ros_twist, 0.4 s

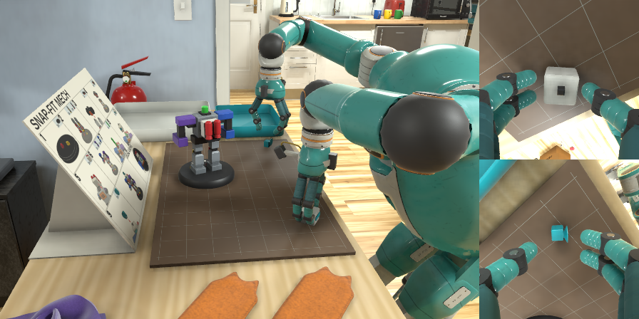R 396 -226 901, 0 0 -100, -85 52 0, 44, tips 0 -31 146, 12 30 146, -12 30 146. L 345 190 867, 1 0 -100, -48 -87 0, 46, tips 0 32 146, 12 -31 147, -12 -32 147. Base. Camera 512 914 1302, -2 -91 -41, -100 2 1

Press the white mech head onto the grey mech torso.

right_twist: {linear: {x: 0.000, y: 0.000, z: 0.000}, angular: {x: 0.00, y: 0.00, z: 0.00}}
right_gripper: {position: 0.044}
right_thumb: {thumb_x: 0.000, thumb_y: 0.000, thumb_z: 0.000}
right_index: {index_x: 0.000, index_y: 0.000, index_z: 0.000}
right_middle: {middle_x: 0.000, middle_y: 0.000, middle_z: 0.000}
left_twist: {linear: {x: 0.000, y: 0.000, z: -0.017}, angular: {x: 0.00, y: 0.00, z: 0.00}}
left_gripper: {position: 0.047}
left_thumb: {thumb_x: 0.000, thumb_y: 0.000, thumb_z: 0.000}
left_index: {index_x: 0.000, index_y: 0.000, index_z: 0.000}
left_middle: {middle_x: 0.000, middle_y: 0.000, middle_z: 0.000}
cmd_vel: {linear: {x: 0.000, y: 0.000}, angular: {z: 0.000}}
